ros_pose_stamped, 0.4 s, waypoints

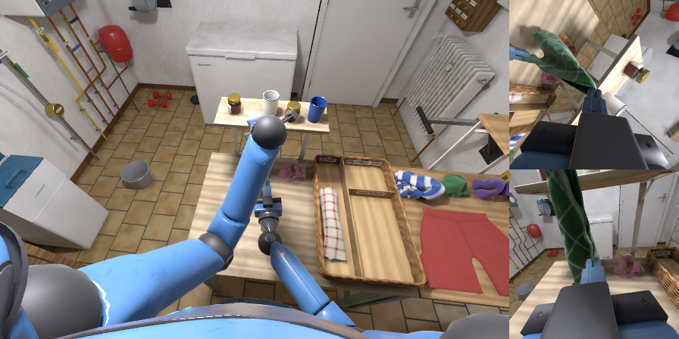R 544 6 207, 99 11 -10, 12 -99 7, 2. L 602 47 414, 68 16 -72, 61 42 67, 2. Base. Head 6 54. Camera 103 7 918, 58 6 -81, 10 -99 0
right_pose: {position: {x: 0.5435, y: 0.0062, z: 0.2070}, orientation: {x: -0.740, y: -0.069, z: -0.669, w: 0.013}}
right_gripper: {position: 0.0017}
left_pose: {position: {x: 0.6016, y: 0.0471, z: 0.4145}, orientation: {x: 0.472, y: 0.798, z: 0.260, w: 0.269}}
left_gripper: {position: 0.0018}
base: {forward: 0.0000, left: 0.0000, turn_left: 0.000}
head: {pan: 0.100, tilt: 0.946}

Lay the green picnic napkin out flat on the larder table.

right_pose: {position: {x: 0.5368, y: 0.0023, z: 0.2138}, orientation: {x: -0.764, y: -0.165, z: -0.624, w: 0.014}}
right_gripper: {position: 0.0000}
left_pose: {position: {x: 0.6011, y: 0.0872, z: 0.4016}, orientation: {x: 0.409, y: 0.849, z: 0.170, w: 0.288}}
left_gripper: {position: 0.0001}
base: {forward: -0.0001, left: 0.0000, turn_left: 0.000}
